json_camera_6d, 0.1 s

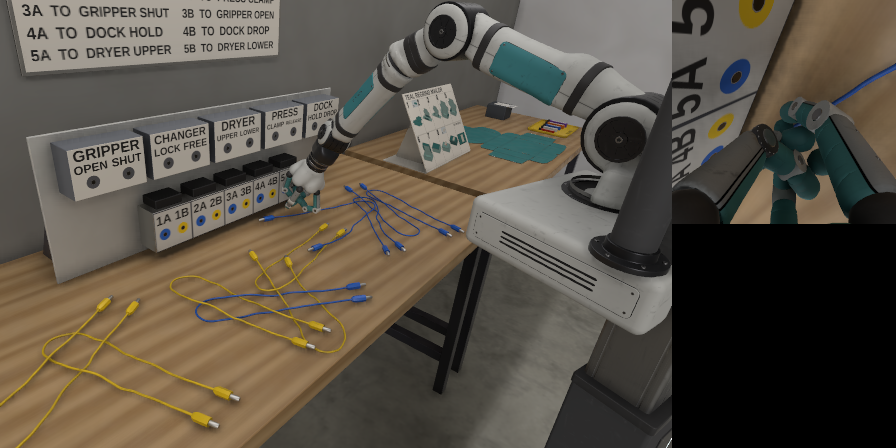R -130 -60 1334, -51 63 59, 29 77 -57, 27, tips 0 29 99, 8 -3 147, 16 22 108, -5 6 146, 14 5 119. Base. Camera 593, 9 -89 -45
{"arm": {"position": [-0.130, -0.060, 1.334], "rotation": [0.812, 0.121, 0.571, 0.290, 0.766, -0.574], "gripper": 0.027, "thumb": [0.000, 0.029, 0.099], "index": [0.008, -0.003, 0.147], "middle": [0.016, 0.022, 0.108], "ring": [-0.005, 0.006, 0.146], "little": [0.014, 0.005, 0.119]}, "base": [0.000, 0.000, 0.000]}

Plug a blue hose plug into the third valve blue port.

{"arm": {"position": [-0.138, -0.053, 1.342], "rotation": [0.812, 0.122, 0.571, 0.287, 0.767, -0.573], "gripper": 0.026, "thumb": [0.000, 0.028, 0.100], "index": [0.008, -0.003, 0.147], "middle": [0.016, 0.022, 0.108], "ring": [-0.004, 0.006, 0.146], "little": [0.016, 0.005, 0.116]}, "base": [0.000, 0.000, 0.000]}
